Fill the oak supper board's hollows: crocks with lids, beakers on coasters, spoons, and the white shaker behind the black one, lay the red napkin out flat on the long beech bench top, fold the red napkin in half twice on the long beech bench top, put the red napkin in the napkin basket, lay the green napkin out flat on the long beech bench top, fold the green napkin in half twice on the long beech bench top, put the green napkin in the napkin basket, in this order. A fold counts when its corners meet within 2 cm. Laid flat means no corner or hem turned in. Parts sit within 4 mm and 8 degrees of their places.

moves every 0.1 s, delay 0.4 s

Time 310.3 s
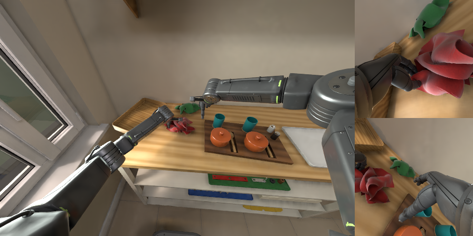C543 R532598372500600500504500600081t512489603i520589604m505589605r492534555l483533550e583531297 L486635381500600500510500400013t512475604i520449605m505450605r492466555l482467550e440594298 E504542

Lt500495500i500506499m500505500
L500504498t500494500i500507498m500505500
Lt500498499
Lt501486495i497507498m500507497r500500499l501500499
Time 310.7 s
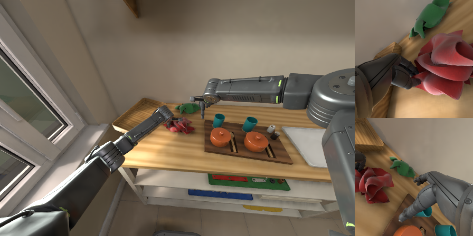C543 R532598372500600500504500600081t512489603i520589604m505589605r492534555l483533550e583531297 L486635381500600500510500400004t512471605i520455606m505454605r492466555l482467550e440594298 E504542

Lt503474489i494512495m499512493r500500497l501500498
Lt504466484i493515493m498515491
Lt504467483l501500498
Li493513493r500500498l501500498
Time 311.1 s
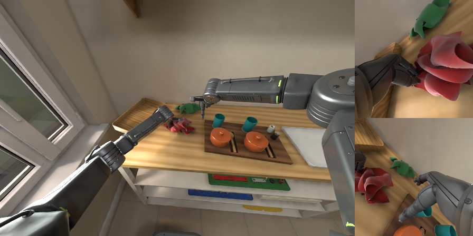C543 R532598372500600500504500600081t512489603i520589604m505589605r492534555l483533550e583531297 L486635381500600500510500400000t512470605i522460605m505457606r492466555l482467550e440593298 E504542

Lr500500498
Lr500500498l500500498
Lr500500498l500500498
L499502499r500500498l500500498
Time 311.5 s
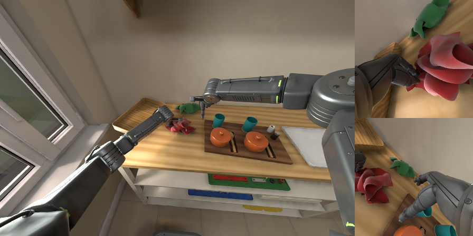C543 R532598372500600500504500600081t512489603i520589604m505589605r492534555l483533550e583531297 L486635380500600500510500400000t512468605i521461605m505458605r492466553l483467548e440594298 E504542

L499499499r500500498
L499495499l500499499
L499490499500501500500r499499499
L498487498500503500500l500499499
L496485498500507500500r500499499
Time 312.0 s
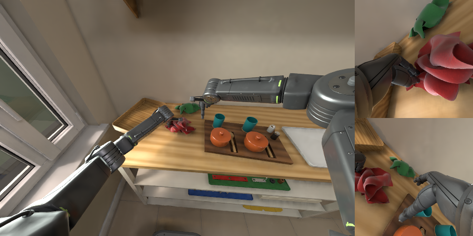C543 R532598372500600500504500600081t512489603i520589604m505589605r492534555l483533550e583531297 L486635380500600500510500400000t512467605i521460605m505458605r492466549l483467545e440593298 E504542

L495486497500509500500r500499499l500499499
L494487497500511500500
L494487497500511500500r500499499
L494487498500511500500
